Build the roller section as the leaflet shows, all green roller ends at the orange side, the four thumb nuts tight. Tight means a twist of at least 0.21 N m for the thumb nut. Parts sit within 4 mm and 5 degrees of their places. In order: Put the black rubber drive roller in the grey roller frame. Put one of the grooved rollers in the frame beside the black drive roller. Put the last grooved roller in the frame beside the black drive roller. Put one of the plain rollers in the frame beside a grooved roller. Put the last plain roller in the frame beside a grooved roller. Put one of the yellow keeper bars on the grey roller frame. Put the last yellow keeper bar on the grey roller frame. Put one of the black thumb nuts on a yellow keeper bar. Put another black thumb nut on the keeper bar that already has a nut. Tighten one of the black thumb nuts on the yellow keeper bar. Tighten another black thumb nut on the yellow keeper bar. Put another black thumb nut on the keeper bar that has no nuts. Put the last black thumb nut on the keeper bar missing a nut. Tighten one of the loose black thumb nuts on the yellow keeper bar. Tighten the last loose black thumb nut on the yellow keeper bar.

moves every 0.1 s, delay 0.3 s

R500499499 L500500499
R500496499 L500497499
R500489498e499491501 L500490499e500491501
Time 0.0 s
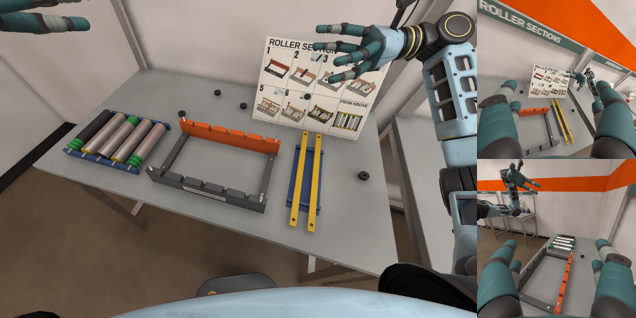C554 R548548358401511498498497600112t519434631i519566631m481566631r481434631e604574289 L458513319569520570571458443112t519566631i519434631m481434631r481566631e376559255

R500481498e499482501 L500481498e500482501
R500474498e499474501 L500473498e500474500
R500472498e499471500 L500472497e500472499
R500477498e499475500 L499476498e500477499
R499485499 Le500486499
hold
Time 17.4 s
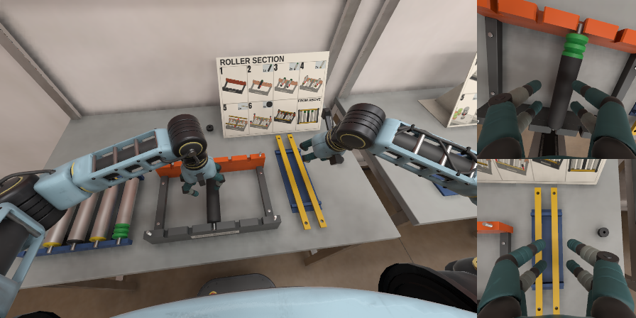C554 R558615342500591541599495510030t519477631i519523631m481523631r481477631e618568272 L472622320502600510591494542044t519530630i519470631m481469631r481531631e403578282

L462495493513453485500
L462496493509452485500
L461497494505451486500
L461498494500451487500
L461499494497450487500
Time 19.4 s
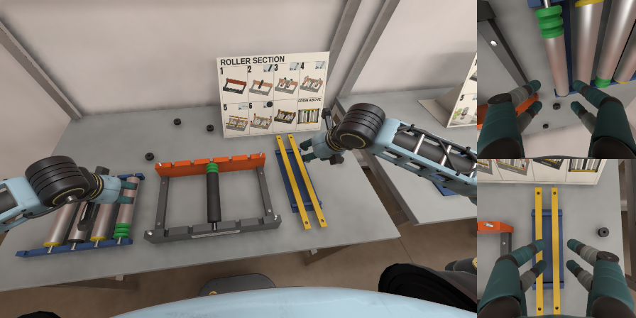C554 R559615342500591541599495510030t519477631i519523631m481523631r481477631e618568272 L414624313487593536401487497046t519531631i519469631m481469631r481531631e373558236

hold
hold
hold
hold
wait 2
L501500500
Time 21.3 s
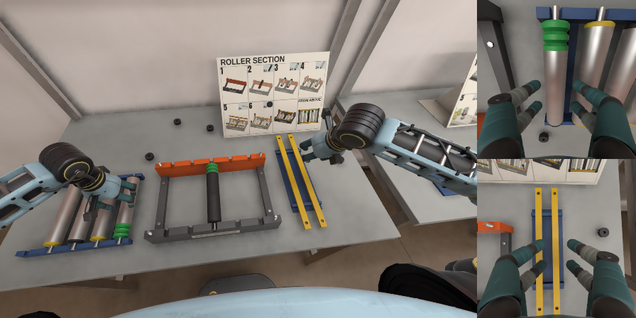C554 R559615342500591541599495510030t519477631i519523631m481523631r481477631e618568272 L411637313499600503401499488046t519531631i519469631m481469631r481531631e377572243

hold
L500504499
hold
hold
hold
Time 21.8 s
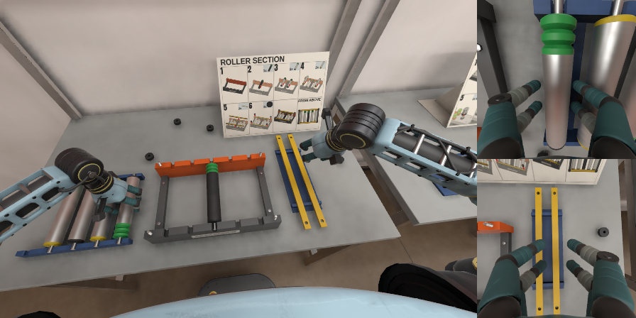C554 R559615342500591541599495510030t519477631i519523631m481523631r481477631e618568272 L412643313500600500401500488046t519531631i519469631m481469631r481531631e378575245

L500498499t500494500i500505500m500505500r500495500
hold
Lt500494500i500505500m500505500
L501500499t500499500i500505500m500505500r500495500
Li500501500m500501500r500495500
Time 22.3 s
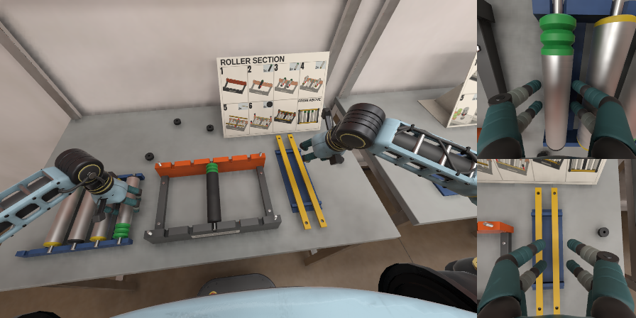C554 R559615342500591541599495510030t519477631i519523631m481523631r481477631e618568272 L411643313500600500401500488039t519527632i519472631m481472631r481528631e378575245

Lt500490497i500513497m500514497r500487497
Lt500480493i500527490m500527490r500474490
Lt500473489i500537482m500537482r500464482
Lt500475490r500465483
Lr500466484
L500497499
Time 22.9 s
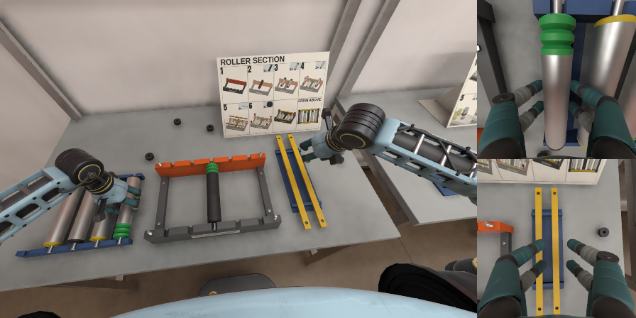C554 R559615342500591541599495510030t519477631i519523631m481523631r481477631e618568272 L412643313500600500401500488033t519524630i519475631m481474631r481524630e378575245

L500486499
L501472499500502500500
L507456500500507500500
L514447501501515500500
L526448502504527502500
L536456503507538503500
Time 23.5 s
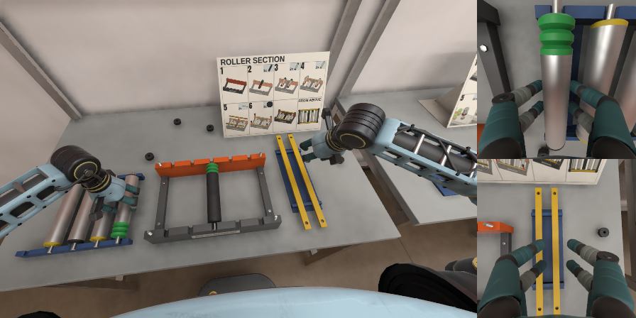C554 R559615342500591541599495510030t519477631i519523631m481523631r481477631e619568272 L413635312500600500400500492033t519524630i519475631m481475631r481524630e377573244

L543467504510545505500
L545475504512547506500e505504516
L546482504514548506500
L546487503514548507500
L546490503514548507500
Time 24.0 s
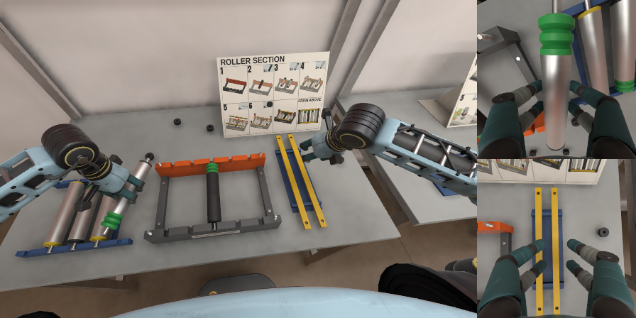C554 R559615342500591541599495510030t519477631i519523631m481523631r481477631e618568272 L425621314498599510407494537033t519524630i519475631m481475631r481524630e378572249

L546492503514548508500
L547494503512548508500
L547496503510549509500
L547497503510549510500
L547498504510549511500
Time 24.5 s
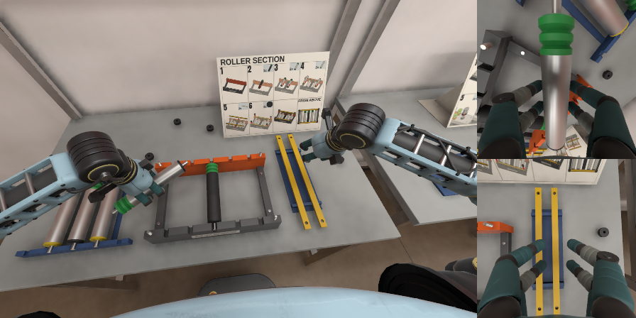C554 R558615342500591541599495510030t519477631i519523631m481523631r481477631e618568272 L443617316500596529450475583033t519524630i519475631m481475631r481524630e381576255

L547499504508548511500
L547500505504548512500
L547501505498548513500t500477492i500537482m500537482
L547501506493548514500
L546501506489547515500
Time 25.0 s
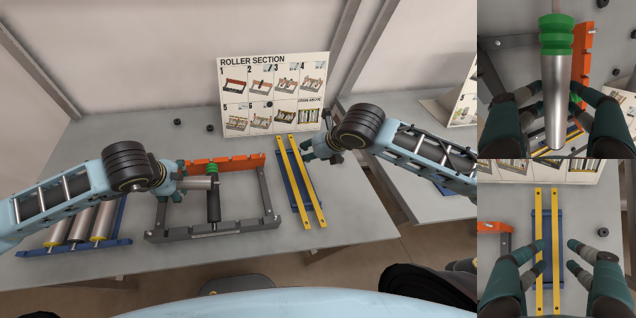C554 R558615342500591541599495510030t519477631i519523631m481523631r481477631e618568272 L461617318509593537514462591033t519524630i519475631m481475631r481524630e389580266

L545501506487546515500
L544502505486546514500
L544503505485547513500
L544505505486547511500
L543507505489546508500
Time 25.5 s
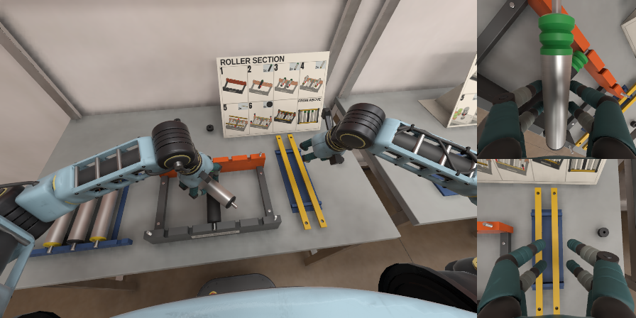C554 R558615342500591541599495510030t519477631i519523631m481523631r481477631e618568272 L479618321507598517573483566033t519524630i519475631m481475631r481524630e406579283

L535512504493537505500
L525516502496527502500
L513513500499516501500
L505508499
hold
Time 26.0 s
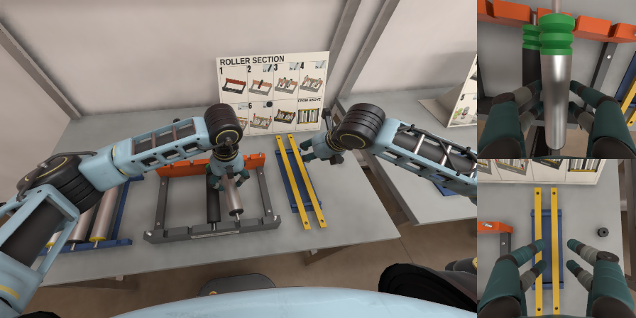C554 R558615342500591541599495510030t519477631i519523631m481523631r481477631e618568271 L494622322500600500598500518033t519524630i519475631m481475631r481524630e424576293

hold
hold
hold
hold
hold
L498499498
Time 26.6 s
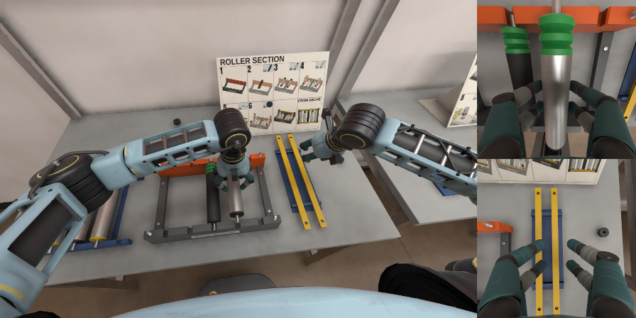C554 R558615342500591541599495510030t519477631i519523631m481523631r481477631e618568272 L496625323500600500599500511033t519524630i519475631m481475631r481524630e425576294

hold
hold
L498498499
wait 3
L500507499
L500514498
L500520498
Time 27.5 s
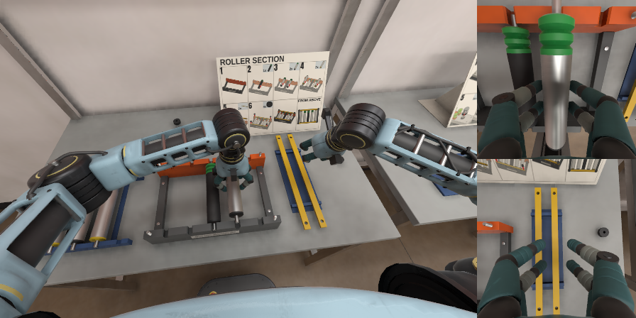C554 R558615342500591541599495510030t519477631i519523631m481523631r481477631e618568272 L496625323500600500599500511033t519524630i519475631m481475631r481524630e425576294

L500521498
L499520499
L499519499
L499513499
hold
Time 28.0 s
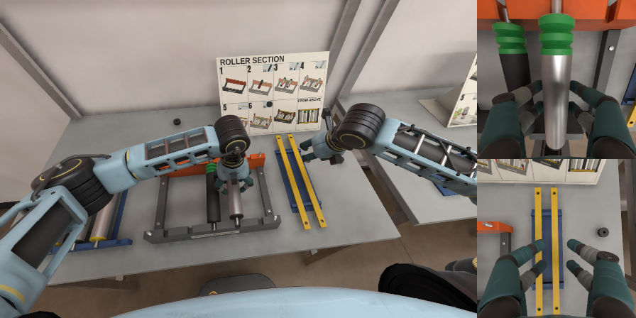C554 R558615342500591541599495510030t519477631i519523631m481523631r481477631e618568272 L496631322500600500599500511033t519524630i519475631m481475631r481524630e426579293

hold
hold
hold
Lt500489497i500520493m500520493r500482494
Lt500501500i500501500m500499500r500499500
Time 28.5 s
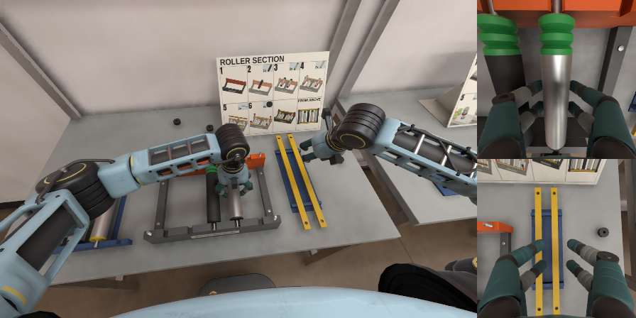C554 R558615342500591541599495510030t519477631i519523631m481523631r481477631e618568272 L496635323500600500599500511036t519525631i519473631m481473631r481525631e426580292

L499498499t500502500i500498500m500498500r500502500
L499495499t500504500i500496500m500496500r500504500
L499484499i500496500m500496500r500504500
L496471498t500503500m500497500
L478463496504500499500
L456463493509500499500t500502500r500502500
L432470491516500497500
L417479488522500496500
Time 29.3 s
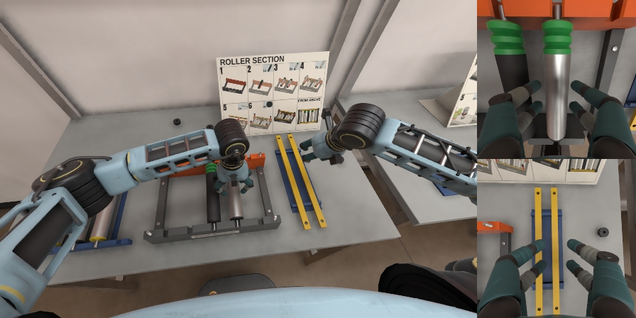C554 R558615342500591541599495510030t519477631i519523631m481523631r481477631e618568271 L493627322500600502599499511044t519529630i519469631m481469631r481529631e423577293

L410486486525500496500
L408491485524500497500t500501501
L409493485515500501500
L409496486506499506500
L409498487499499509500
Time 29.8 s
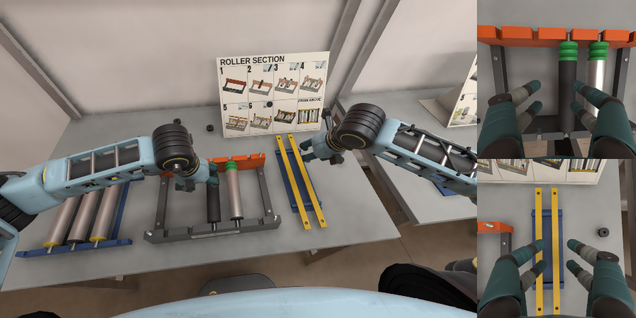C554 R559615342500591541599495510030t519477631i519523631m481523631r481477631e619568272 L462620319506595531599491510046t519531631i519469631m481469631r481530631e392572275

L409499489497498510500
L409500489497498512500
L409502488498497514500
L409503488498497515500
L409505488498497514500
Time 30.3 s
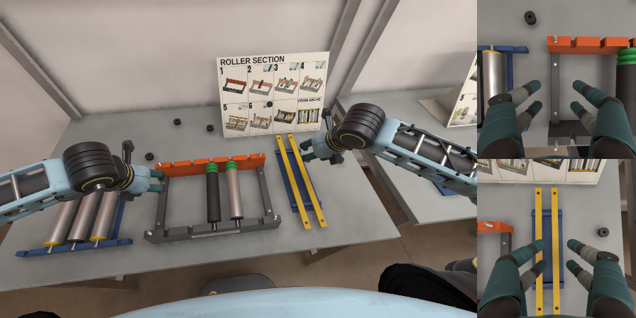C554 R558615342500591541599495510030t519477631i519523631m481523631r481477631e618568272 L430619316497595532599500511046t519531631i519469631m481469631r481530631e374559248

L411506489499497512500
L415509489500498510500
L429512490502499508500
L446513492
L467510495502500504500
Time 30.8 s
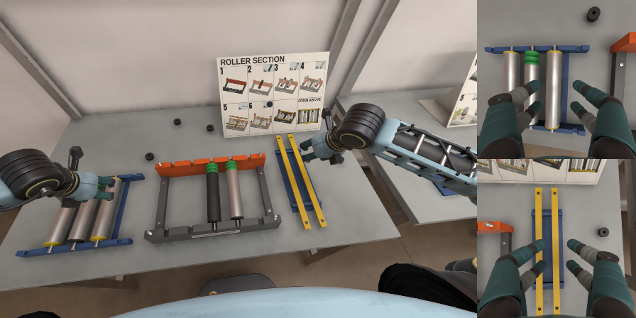C554 R559615342500591541599495510030t519477631i519523631m481523631r481477631e618568272 L395621312480593530598517514046t519531631i519469631m481469631r481530631e372549230

L483506497
hold
hold
hold
hold
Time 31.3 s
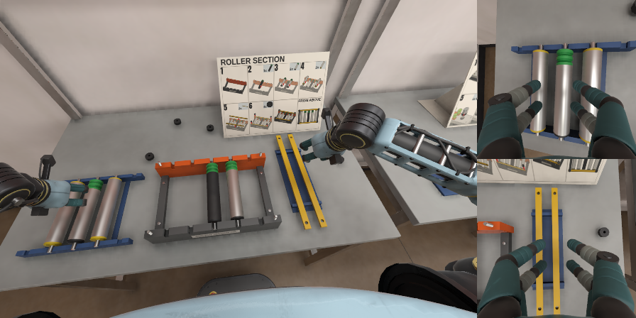C554 R559615342500591541599495510030t519477631i519523631m481523631r481477631e618568272 L380625310475591532597521515046t519531631i519469631m481469631r481530631e372546225

hold
hold
L502499500
L503499500
hold
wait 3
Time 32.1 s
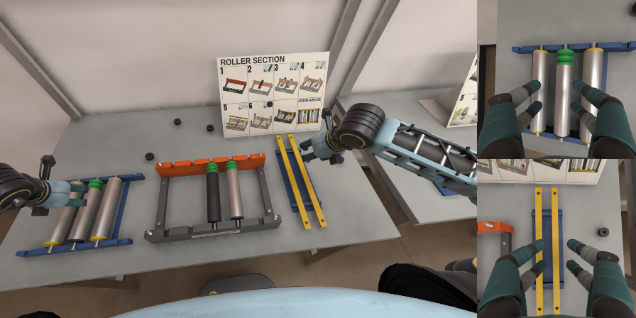C554 R559615342500591541599495510030t519477631i519523631m481523631r481477631e618568272 L381625311475591532596522515046t519531631i519469631m481469631r481530631e372546225

L500507498493500494500
L499515498486500488500
L499524498477500482500
L499530499473500478500
L501531499477500482500
L502529499485500487500
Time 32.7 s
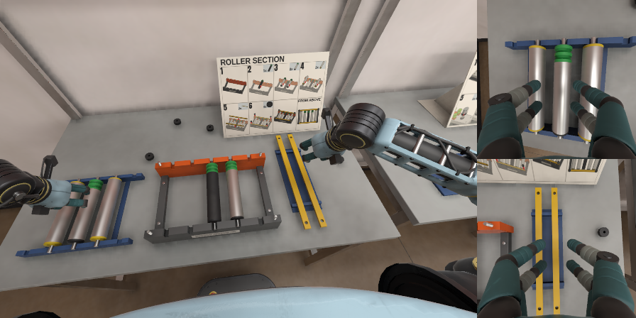C554 R558615342500591541599495510030t519477631i519523631m481523631r481477631e618568272 L380630310486597517598512512046t519531631i519469631m481469631r481530631e372549229

L502526499
L501524498
L501517498
hold
hold
